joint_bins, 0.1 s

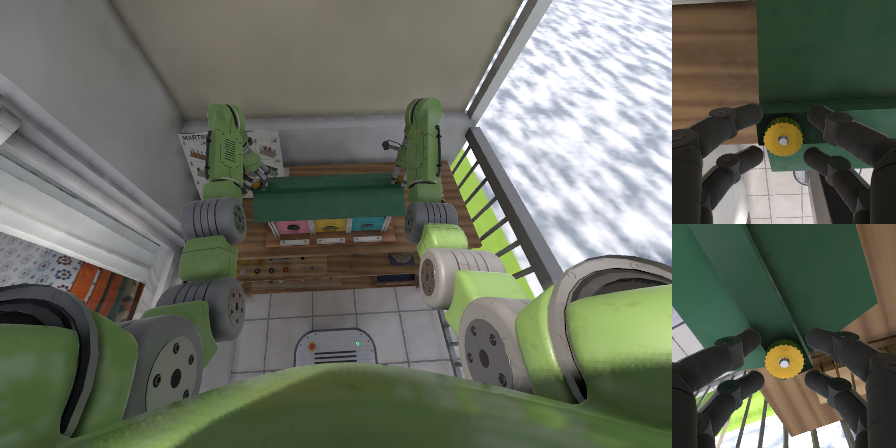R joints 7 43 8 59 125 142 143, 648 -266 267, 0 0 -100, 91 -42 0, 32, tips 19 -24 147, 18 24 147, -18 24 146, -18 -24 147. L joints 6 32 46 22 137 123 -143, 649 257 267, 0 0 -100, -7 -100 0, 32, tips 19 24 147, 18 -24 147, -18 -24 146, -18 24 146. Torso joints 843. Base. Camera 103 -4 893, 50 -3 -87, -5 -100 0

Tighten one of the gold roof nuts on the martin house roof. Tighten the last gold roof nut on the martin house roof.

128 126 132 125 129 127 88 66 128 128 128 128 128 128 128 128 128 128 128 128 128 129 123 135 126 132 167 64 128 128 128 128 128 128 128 128 128 128 128 128 128 128 128 128
